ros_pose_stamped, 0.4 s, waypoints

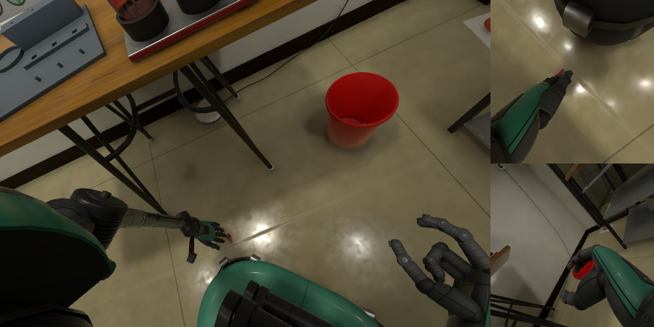R 375 -102 575, 53 84 -13, 84 -54 0, 42, tips 14 19 124, 24 75 125, 6 75 125, -10 40 66, -21 39 60. L 175 422 97, -44 51 -74, -40 63 67, 28, tips 55 -104 74, 26 -141 101, 4 -153 102, -18 -145 97, -40 -123 86. Base. Head 27 39. Camera 285 39 961, 27 35 -89, 39 -89 -23
right_pose: {position: {x: 0.3754, y: -0.1016, z: 0.5750}, orientation: {x: -0.661, y: -0.362, z: -0.577, w: 0.316}}
right_gripper: {position: 0.0416}
right_thumb: {thumb_x: 0.0145, thumb_y: 0.0188, thumb_z: 0.1242}
right_index: {index_x: 0.0235, index_y: 0.0754, index_z: 0.1252}
right_middle: {middle_x: 0.0062, middle_y: 0.0754, middle_z: 0.1251}
right_ring: {ring_x: -0.0097, ring_y: 0.0403, ring_z: 0.0660}
right_little: {little_x: -0.0213, little_y: 0.0390, little_z: 0.0595}
left_pose: {position: {x: 0.1749, y: 0.4223, z: 0.0970}, orientation: {x: 0.277, y: -0.890, z: -0.331, w: 0.147}}
left_gripper: {position: 0.0280}
left_thumb: {thumb_x: 0.0551, thumb_y: -0.1040, thumb_z: 0.0742}
left_index: {index_x: 0.0263, index_y: -0.1406, index_z: 0.1007}
left_middle: {middle_x: 0.0040, middle_y: -0.1534, middle_z: 0.1016}
left_ring: {ring_x: -0.0178, ring_y: -0.1447, ring_z: 0.0970}
left_little: {little_x: -0.0395, little_y: -0.1228, little_z: 0.0855}
base: {forward: 0.0000, left: 0.0000, turn_left: 0.000}
head: {pan: 0.470, tilt: 0.679}

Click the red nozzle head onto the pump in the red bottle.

right_thumb: {thumb_x: 0.0146, thumb_y: 0.0186, thumb_z: 0.1242}
right_index: {index_x: 0.0235, index_y: 0.0758, index_z: 0.1252}
right_middle: {middle_x: 0.0062, middle_y: 0.0749, middle_z: 0.1250}
right_ring: {ring_x: -0.0097, ring_y: 0.0403, ring_z: 0.0661}
right_little: {little_x: -0.0207, little_y: 0.0386, little_z: 0.0596}
left_pose: {position: {x: 0.1787, y: 0.4181, z: 0.0819}, orientation: {x: 0.276, y: -0.891, z: -0.331, w: 0.146}}
left_gripper: {position: 0.0278}
left_thumb: {thumb_x: 0.0553, thumb_y: -0.1040, thumb_z: 0.0741}
left_index: {index_x: 0.0263, index_y: -0.1426, index_z: 0.0970}
left_middle: {middle_x: 0.0041, middle_y: -0.1535, middle_z: 0.1016}
left_ring: {ring_x: -0.0180, ring_y: -0.1453, ring_z: 0.0964}
